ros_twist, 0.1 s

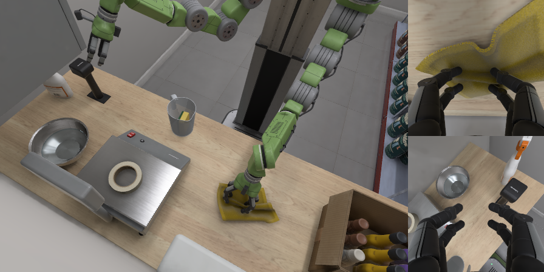R 624 -566 314, 44 -29 -85, -72 -68 -15, 46, tips 18 -31 146, 18 31 147, -18 31 147, -18 -31 146. L 767 117 23, 35 -4 -93, 7 100 -1, 51, tips 18 33 146, 18 -33 147, -18 -33 147, -18 33 147. Camera 1083 86 909, -49 -21 -84, -46 89 5

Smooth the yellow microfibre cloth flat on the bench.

right_twist: {linear: {x: 0.000, y: 0.000, z: 0.000}, angular: {x: 0.00, y: 0.00, z: 0.00}}
right_gripper: {position: 0.046}
right_thumb: {thumb_x: 0.000, thumb_y: 0.000, thumb_z: 0.000}
right_index: {index_x: 0.000, index_y: 0.000, index_z: 0.000}
right_middle: {middle_x: 0.000, middle_y: 0.000, middle_z: 0.000}
right_ring: {ring_x: 0.000, ring_y: 0.000, ring_z: 0.000}
left_twist: {linear: {x: 0.024, y: -0.013, z: -0.001}, angular: {x: 0.00, y: 0.00, z: 0.00}}
left_gripper: {position: 0.051}
left_thumb: {thumb_x: 0.000, thumb_y: 0.000, thumb_z: 0.000}
left_index: {index_x: 0.000, index_y: 0.000, index_z: 0.000}
left_middle: {middle_x: 0.000, middle_y: 0.000, middle_z: 0.000}
left_ring: {ring_x: 0.000, ring_y: 0.000, ring_z: 0.000}
